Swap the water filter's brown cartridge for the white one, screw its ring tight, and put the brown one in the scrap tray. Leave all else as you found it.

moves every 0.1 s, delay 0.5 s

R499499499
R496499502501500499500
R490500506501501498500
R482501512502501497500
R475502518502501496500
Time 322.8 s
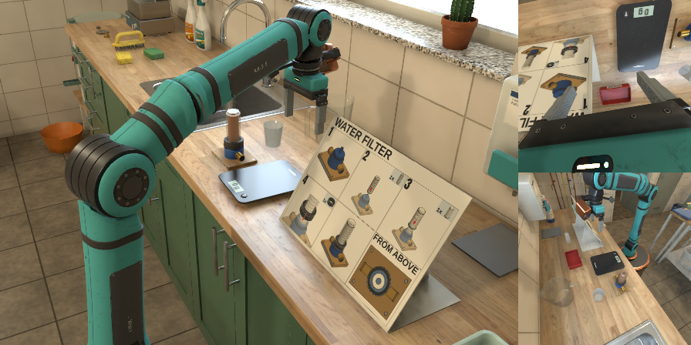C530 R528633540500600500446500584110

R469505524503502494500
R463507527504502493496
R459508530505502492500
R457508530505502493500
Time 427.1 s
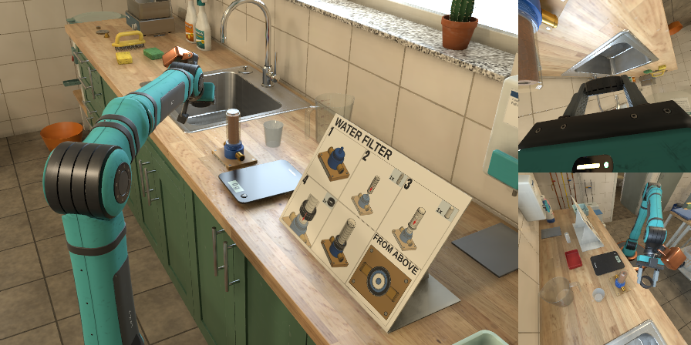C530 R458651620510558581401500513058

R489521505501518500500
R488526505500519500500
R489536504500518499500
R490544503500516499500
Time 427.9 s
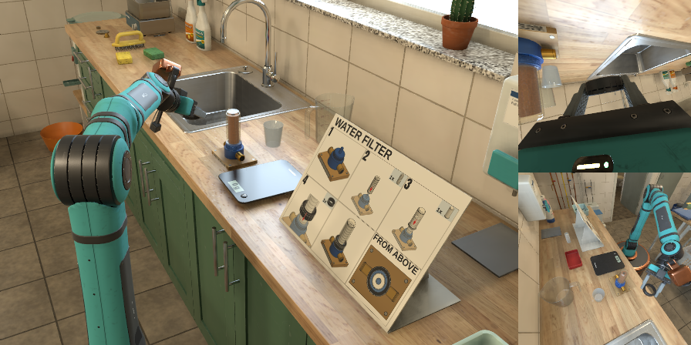C530 R451664624541558570414500551058

R501517499
R502513499
R501508499
R500506499
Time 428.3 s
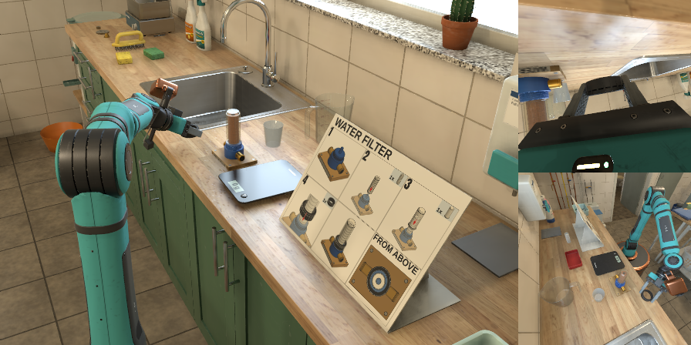C530 R448680625550557565421500561058

R499504498
R499502498
hold
R499499499
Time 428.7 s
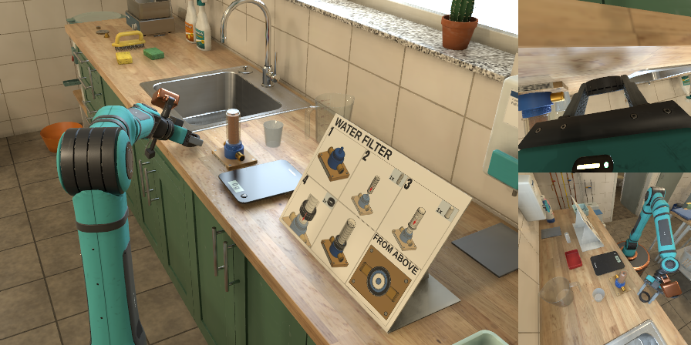C530 R449687625550557565421500561058

hold
hold
R500499498500500500514
R501499498501500500516
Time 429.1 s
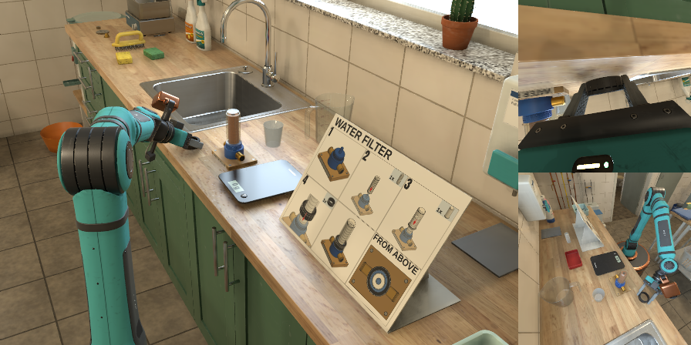C530 R449689625550557565421500561058

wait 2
R500496498
R499492497
R498486495
R497483494
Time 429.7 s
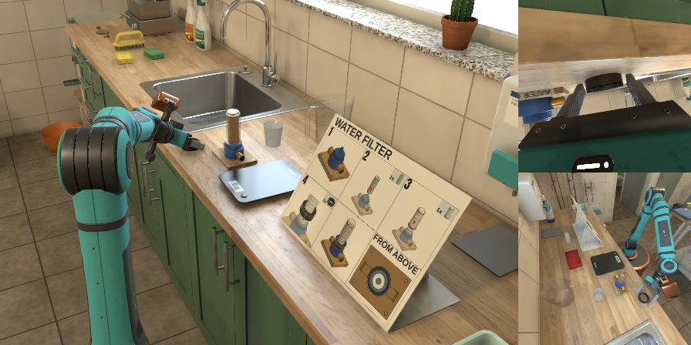C530 R449689625550557565421500561074

R497482494
R497483495
R498487496
hold
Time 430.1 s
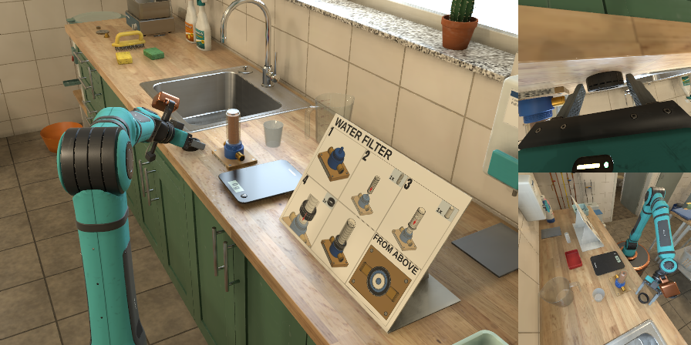C530 R449688625550557565421500561074

hold
hold
R501495496
R502491492
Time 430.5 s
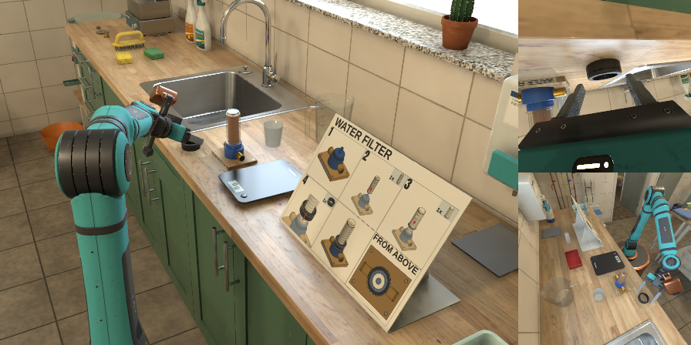C530 R448684623550557565421500561074

R503484486
R504480482
R507476477
R509474473500500500503
R512475470
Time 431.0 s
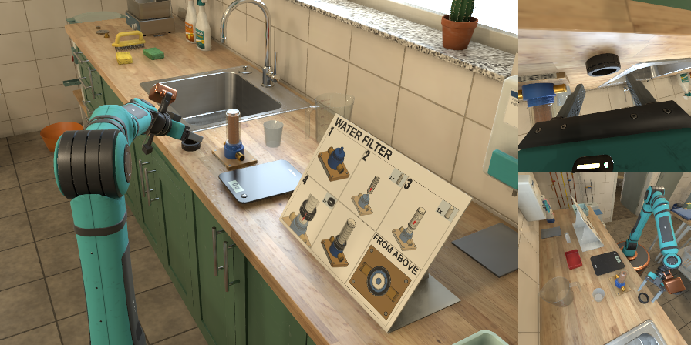C530 R448681623550557565421500561074

R513476468500500500495
R517479468
R519481469
R523483471
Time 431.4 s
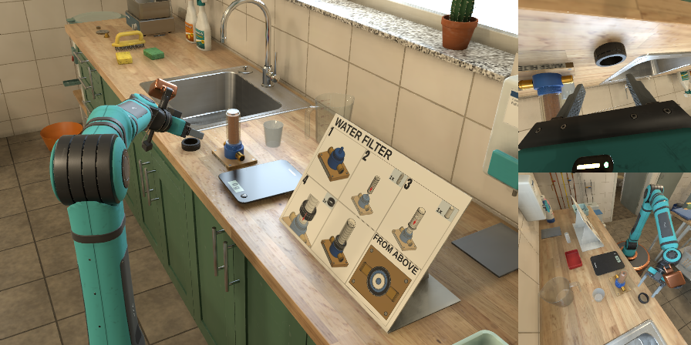C530 R449675617550557565421500561074

R525485472
R528488475
R530490480500500500496
R531494493
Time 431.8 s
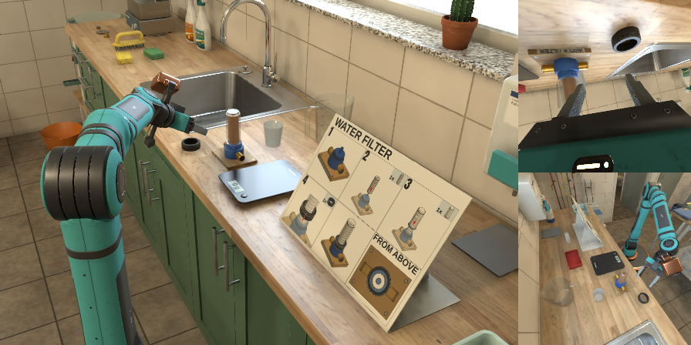C530 R453668608550557566420500561072

R532497506500500500495
R530501517
R528503522
R523504523
